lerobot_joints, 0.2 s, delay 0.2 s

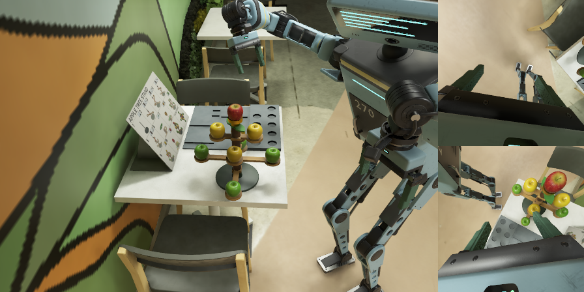R joints 132 78 -82 103 -51 103 -64, 390 -370 1148, -9 49 -87, 98 18 -1, 90. L joints 4 132 33 102 129 -88 31, 435 350 1176, 0 0 -100, 0 -100 0, 110. Torso joints 432. Base. Camera 963 743 1749, -28 -74 -61, -92 39 -5
{"right_j1.pos": 131.7, "right_j2.pos": 78.2, "right_j3.pos": -82.2, "right_j4.pos": 102.8, "right_j5.pos": -50.9, "right_j6.pos": 102.9, "right_j7.pos": -63.8, "right_grip.pos": 82, "left_j1.pos": 3.9, "left_j2.pos": 131.9, "left_j3.pos": 33.1, "left_j4.pos": 102.4, "left_j5.pos": 129.4, "left_j6.pos": -87.7, "left_j7.pos": 31.2, "left_grip.pos": 100, "t1.pos": 431.7, "forward.pos": 0.0, "left.pos": 0.0, "turn_left.pos": 0.0}

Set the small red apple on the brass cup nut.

{"done": true}
